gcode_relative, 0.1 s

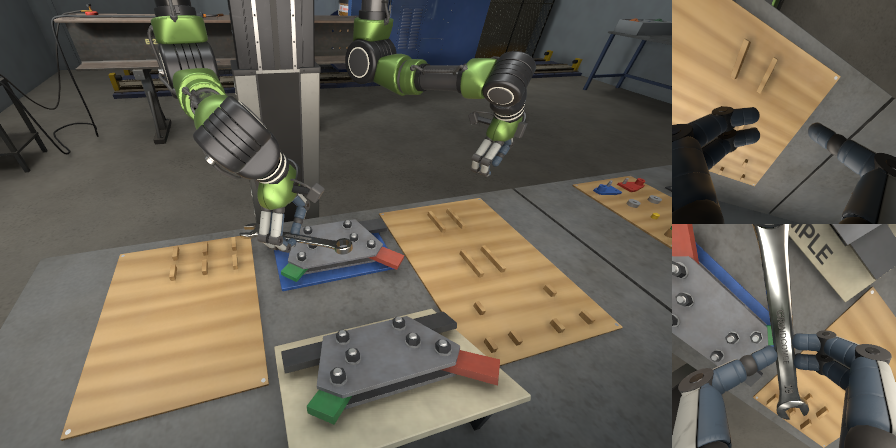R 470 -66 136, 14 11 -98, 75 -66 4, 14, tips 0 -15 128, 12 16 129, -12 16 129. L 353 450 154, 0 0 -100, -42 91 0, 47, tips 0 33 129, 12 -32 131, -12 -31 130. Base. Camera 908 -126 537, -73 24 -63, 28 96 4

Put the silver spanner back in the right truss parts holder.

T1 G91 G1 X0.8 Y-8.1 Z0.2 A-0.3 B-2.1 C3.6 S0.0
T2 G91 G1 X0.0 Y0.0 Z0.0 A0.0 B0.0 C0.0 S47.2
